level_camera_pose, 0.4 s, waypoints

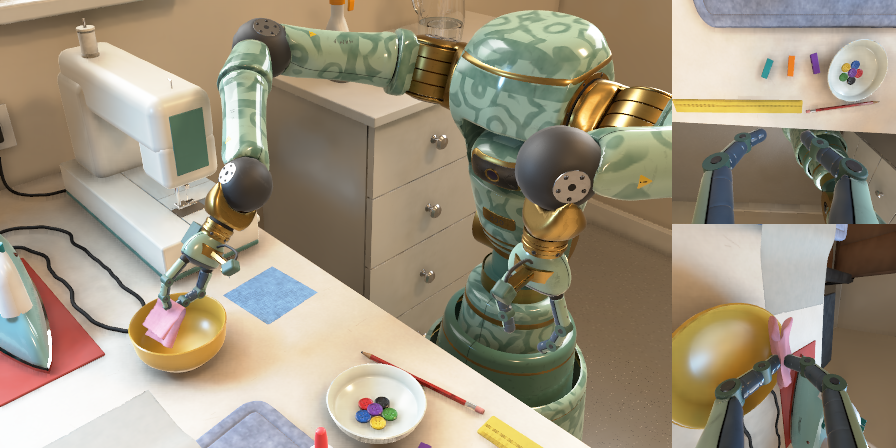R -203 501 623, -52 71 -47, -53 -70 -48, 0, tips 0 -7 95, 0 5 95. L 176 406 460, 0 100 0, -67 0 74, 26, tips 0 18 97, 0 -19 97. Camera 597, 0 53 85, 100 0 0
R449625406448571453447430452000t500500500i500500500 L544602365500600500433500574026t500500500i500500500

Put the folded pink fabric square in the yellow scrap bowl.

R447625406446570452448428454000t500510496i500486493
